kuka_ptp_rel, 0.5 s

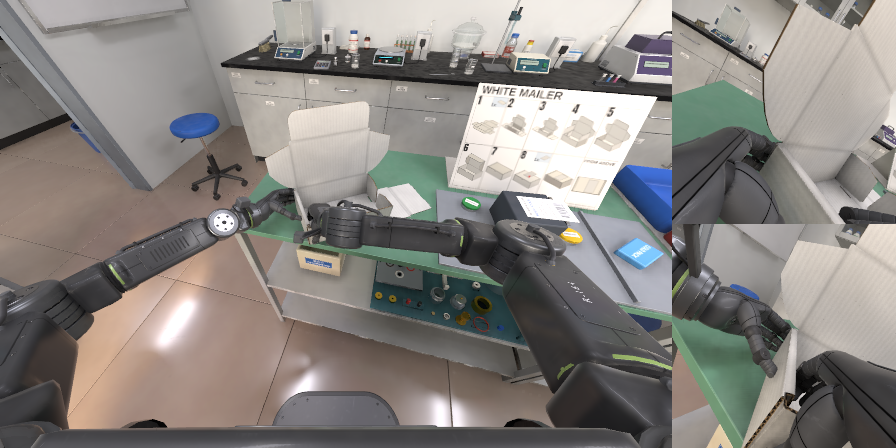R joints 68 24 -84 112 25 -71 84, 511 61 831, 16 27 -95, 96 19 22, 56, tips 12 5 104, 15 73 104, 3 73 105, -11 73 102, -24 75 92. L joints 50 52 -68 97 111 -8 33, 583 99 851, 7 -96 -28, -100 -8 0, 81, tips 10 10 102, 18 -89 104, 3 -89 105, -10 -90 102, -24 -88 86. Torso joints 606. Base. Head 0 48. Camera 132 0 1274, 67 0 -75, 0 -100 0

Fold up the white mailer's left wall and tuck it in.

R: PTP_REL {A1 -0.03, A2 1.02, A3 0.37, A4 1.10, A5 -0.42, A6 -0.53, A7 0.21}
R: GRIP(52.5)
R: SET_thumb({thumb_x 0.0, thumb_y 1.0, thumb_z -0.5})
R: SET_index({index_x 2.3, index_y 0.2, index_z 0.0})
L: PTP_REL {A1 -1.93, A2 0.04, A3 3.37, A4 0.08, A5 1.07, A6 -2.69, A7 -2.23}
L: SET_index({index_x 0.8, index_y 4.9, index_z 0.5})
